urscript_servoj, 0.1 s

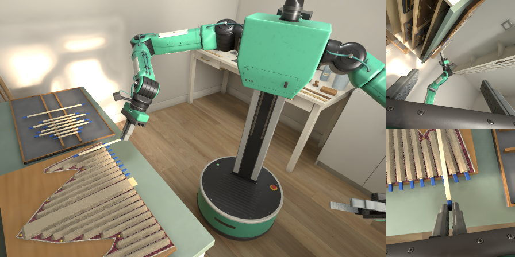R joints 59 66 -72 109 46 -73 70, 614 -412 84, 46 -19 -87, -38 -93 0, 7. L joints 24 65 -40 88 -21 60 -158, 566 336 127, 26 -96 -8, 57 8 82, 110. Torso joints 656. Base. Camera 1128 102 628, -75 -33 -57, -46 89 8
servoj([1.0344, 1.1444, -1.2594, 1.9083, 0.8087, -1.2680, 1.2302]) # right
rq_move(239) # right
servoj([0.4207, 1.1362, -0.6935, 1.5412, -0.3633, 1.0544, -2.7576]) # left
rq_move(0) # left
set_torso([0.656])
set_base([0.000, 0.000, 0.0000])

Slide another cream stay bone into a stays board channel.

servoj([1.0714, 1.0490, -1.2961, 1.9326, 0.7736, -1.3547, 1.3378]) # right
rq_move(255) # right
servoj([0.4210, 1.1379, -0.6928, 1.5431, -0.3624, 1.0539, -2.7564]) # left
set_torso([0.654])
set_base([0.000, 0.000, 0.0004])
